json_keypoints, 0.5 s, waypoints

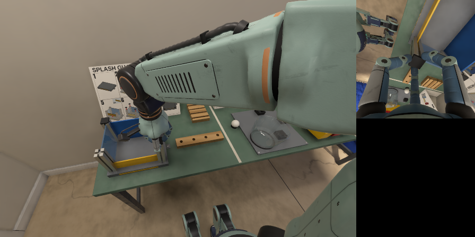R 323 209 172, 3 -2 -100, 100 -7 3, 25, tips 0 -17 144, 21 10 145, -19 8 145. Base. Head -12 48. Camera 61 194 574, 65 -14 -74, -21 -98 0
{"arm": {"points": [319.9, 212.0, 291.5, 301.0, 210.8, 170.9, 345.9, 207.7, 172.3], "thumb": [0.0, -17.1, 144.4], "index": [21.2, 10.4, 145.4], "middle": [-19.2, 8.0, 145.3]}, "base": [0.0, 0.0, 0.000], "head": [-0.208, 0.838]}

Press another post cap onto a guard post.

{"arm": {"points": [319.3, 211.4, 281.2, 308.0, 209.6, 160.8, 337.7, 207.6, 161.8], "thumb": [0.0, -6.4, 139.5], "index": [1.0, 0.4, 134.8], "middle": [1.5, -0.8, 134.6]}, "base": [0.0, -0.1, 0.000], "head": [-0.205, 0.838]}
